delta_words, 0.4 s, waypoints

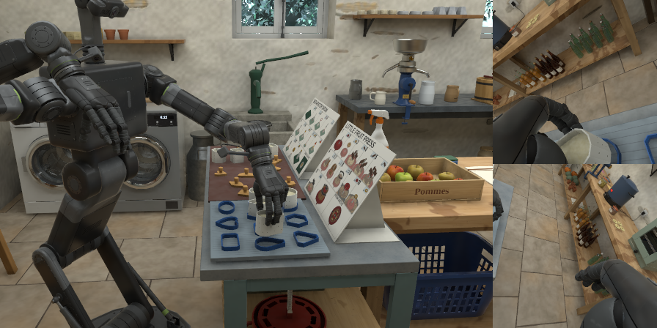R -296 226 823, 0 100 0, 89 0 -45, 96, tips 15 -12 123, 21 106 124, 4 106 125, -13 107 122, -28 104 102. L 54 481 999, 1 100 2, -42 -1 91, 41, tips 15 -17 124, 24 -73 125, 7 -74 126, -10 -43 56, -22 -42 51. Base. Camera 587, 0 32 95, 100 0 0

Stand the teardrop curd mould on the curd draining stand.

R away 1 tipaway 0 L right 2 down 21 near 4 tipnear 1 ccw 1 close 15t502480496i499510498m500510497r500501500l501501500 B500500500
